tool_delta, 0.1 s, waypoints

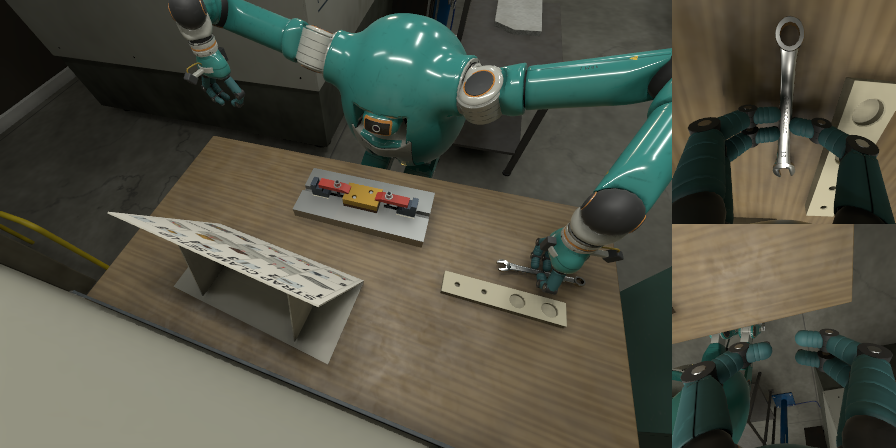R -343 497 733, 0 100 0, -86 0 51, 22, tips 0 -21 129, 12 19 130, -12 19 131. L 385 650 261, 0 100 0, -31 0 -95, 8, tips 0 14 129, 12 -11 130, -12 -11 130. Base. Camera 660, -8 84 54, 100 9 0

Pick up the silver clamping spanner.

R500500500500500499501t500499500i500501500m500500500 L500500485500500500492t500495498i500503499m500504498 B500500500
